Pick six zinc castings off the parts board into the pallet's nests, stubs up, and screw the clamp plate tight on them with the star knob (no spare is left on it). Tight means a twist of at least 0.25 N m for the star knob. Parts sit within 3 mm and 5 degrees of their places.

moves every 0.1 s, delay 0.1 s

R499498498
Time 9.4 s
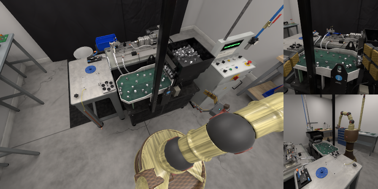C558 R601679355438507578578494562132e614574290

B501503500
B503510500
B507520500
R496498499 B511530500
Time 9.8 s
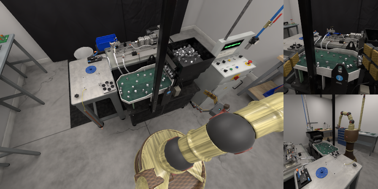C558 R600680355438507578578494562132e613574290

B514540500
B516549500
B519557499
B521562499
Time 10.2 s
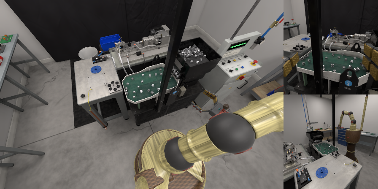C558 R600679355438507578578494562132e615574289

B523566500
B523568500
B523569500
B523568499
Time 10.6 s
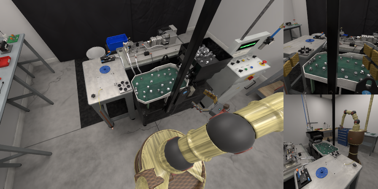C558 R601679355438507578578494562132e617574290

B522565499
B520560500
B518553500
B516546500
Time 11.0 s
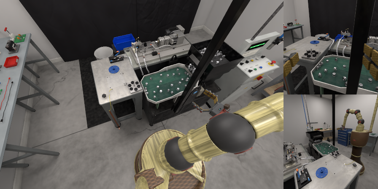C558 R602679355438507578578494562132e618574290

B513537500
B509527500
B505517500
B503509502
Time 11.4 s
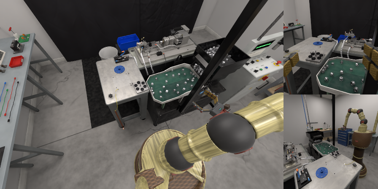C558 R603679355438507578578494562132e617574289

B506511514
B512521531
B517530545
B518532546
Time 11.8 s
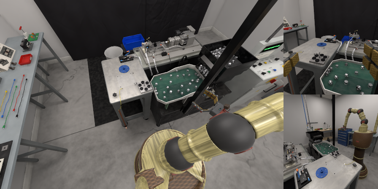C558 R600680355438506578578494562132e612575289

B515525536
B508512518
hold
hold
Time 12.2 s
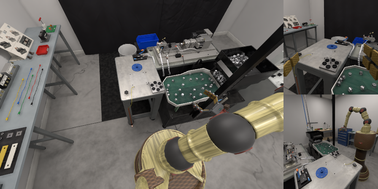C558 R604679354438508578578494562132e619574288

hold
hold
hold
hold
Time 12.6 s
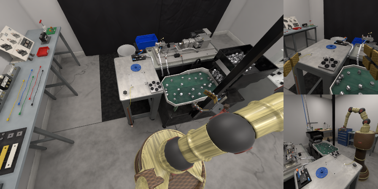C558 R600679355438507578578494562132e612574290

hold
hold
hold
hold
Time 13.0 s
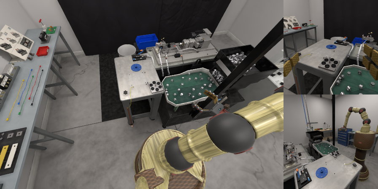C558 R601679355438507578578494562132e614574290

R497498499
R495499499500499499500
R493501499500497497500
R490503500501495495500
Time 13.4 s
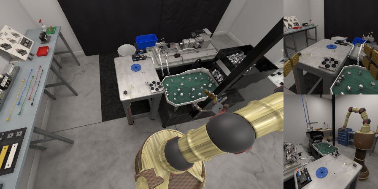C558 R600679355438508578578493563132e613574290

R486505500501492493500
R481507500502490492500
R478508500502488490500
R474510499503486488500
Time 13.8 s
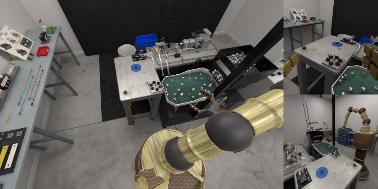C558 R594682356430513570569485571132e612574293

R472512498504483486500
R470514496505481485500
R470516494505478484500
R470517491506476483500
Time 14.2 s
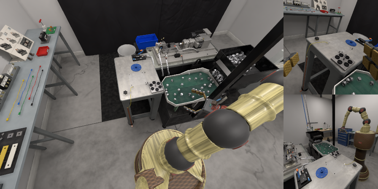C558 R583688355419524553545469584132e608573299

R470519487508473482500
R472522483509469481500
R475525477508465481500
R481527472507463482500
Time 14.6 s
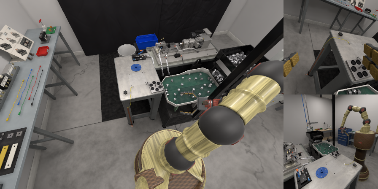C558 R572697350412542522500453588132e600572308

R489527467506462483500
R499526464504462483500
R509524463502463483500
R517522464501464484500
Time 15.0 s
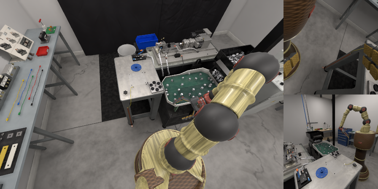C558 R569709337423561481445453569132e592571316

R525520468500464485500
R531517473500464485500
R537515481501463485500
R540512490502462485500
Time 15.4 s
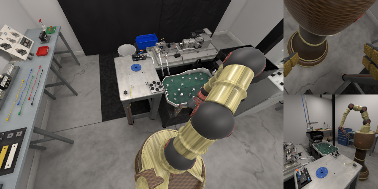C558 R580717325455575451411467532132e584570322

R543510500503462486500
R543507510504462487500
R542505521504461488500
R538502531505460489500
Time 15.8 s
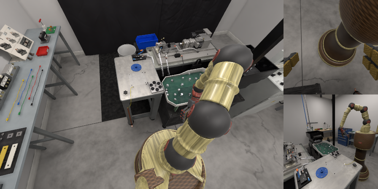C558 R597722326498582442404483480132e576570326

R532500540506460490500
R525499548506460491500
R517498554506461493500
R509497558505461494500
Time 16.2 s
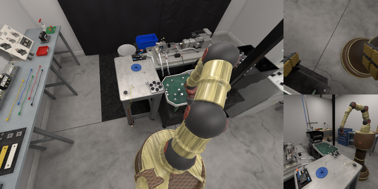C558 R610722344537583458428496430132e567570329

R500496560505461496500
R491496560505462497500
R483496559504463498500
R476496556503465498500
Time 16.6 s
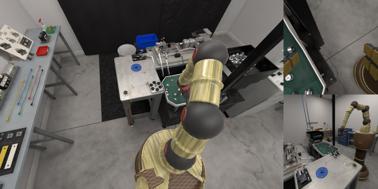C558 R610722368555582488474503403132e559570330

R469496553503466499500
R464497548502467499500
R461497543501468500500
R459498538501470500500
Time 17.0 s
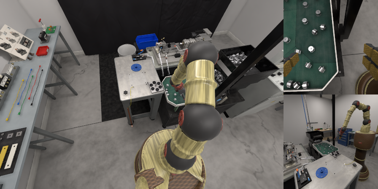C558 R597721390556581516522504403132e551571331

R458498532500472501500
R458500526499474501500
R460498522499476501500
R462499517499478501500
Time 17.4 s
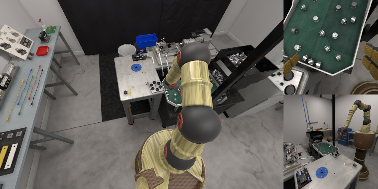C558 R581721404545582535557503418132e545571330

R465499513499480500500
R468500510499483500500
R472500507499485501500
R476500505499487501500
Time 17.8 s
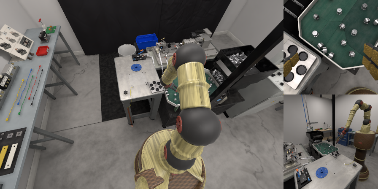C558 R567722410535583544577501436132e541571329

R480499503499490500500
R485500501499492500500
R489499500500494501500
R494499500500497501500
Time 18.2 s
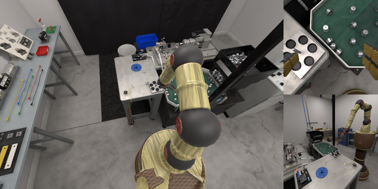C558 R559722411529584547585500448132e539572328

hold
hold
hold
hold
hold
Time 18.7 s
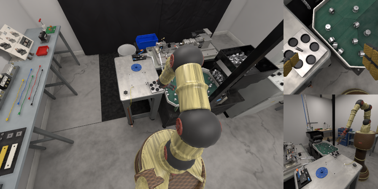C558 R558722412528584547586500449132e539572327

hold
R500498498
R500497498
hold
R500497498
hold
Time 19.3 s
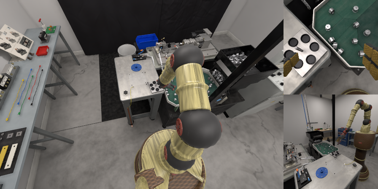C558 R558722411528584547586500449132e539571327

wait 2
B502499500
B507495500
B514489500
B521483500
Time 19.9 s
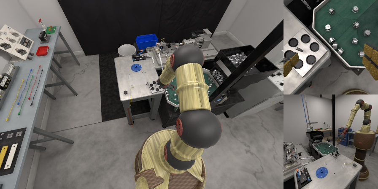C558 R558721412528584547586500449132e539571328

B528478500
R502500501 B533474500
B537472500
B538471500
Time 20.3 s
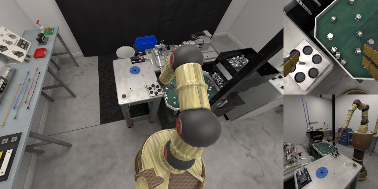C558 R558722412528584547586500449132e539572328

B538471500
B536472500
B532474500
B527478500
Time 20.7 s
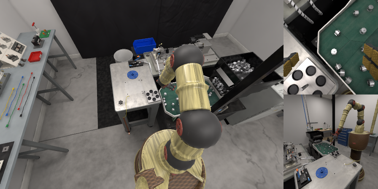C558 R558722411528584547586500449132e539571326

B521484500
B513490500
hold
hold
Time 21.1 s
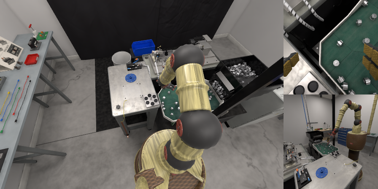C559 R558722410527584547586500449132e538571325

hold
hold
hold
hold
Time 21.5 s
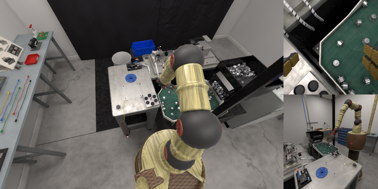C558 R558721412528584547586500449132e539571328

hold
hold
R500499498500500500460
R500504498500500500460
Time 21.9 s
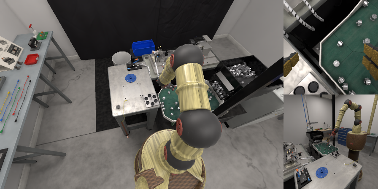C558 R558722411528584547586500449132e539571327

R501511497500500500460
R501521495
R502529493500500500460
R503535492500500500460
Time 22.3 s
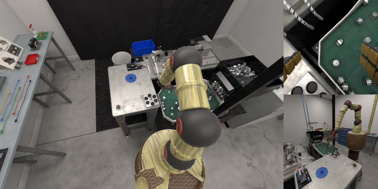C558 R558726411528584547586500449121e539575328

R503537492501501500460
R503537492501501500460
R502536493501500500460
R502536493500500500460
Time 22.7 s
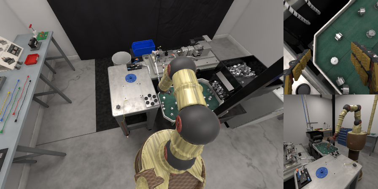C558 R559742408528584547586500448084e539588331

R502534492500500500465
R502526494
R501516495
R501506497
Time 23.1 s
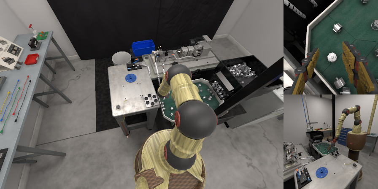C558 R560756406528584546586500448048e540600333

hold
R500498499
hold
hold
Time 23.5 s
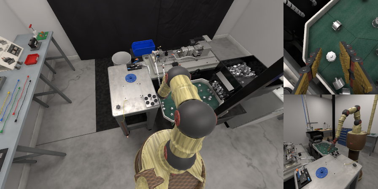C558 R560758405528584547586500448040e540602333

R500503499
R500508499
R500514498
R500516499
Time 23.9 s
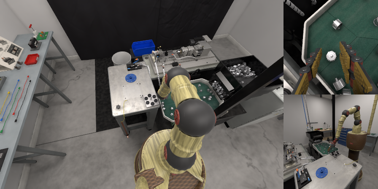C558 R560760406528584546586500448040e540604334

R500514498
R500509499
R500503499
hold
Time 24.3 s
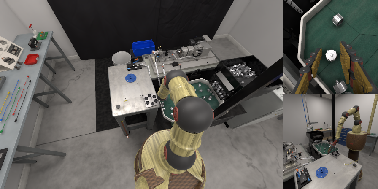C558 R560766405528584546586500448040e540609335

hold
R500498499500500500460
hold
R500499499
hold
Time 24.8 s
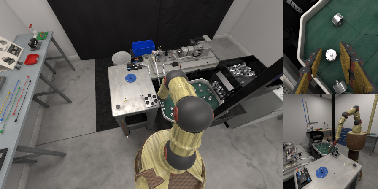C558 R561766405528584546586500448040e540610335

hold
hold
hold
hold
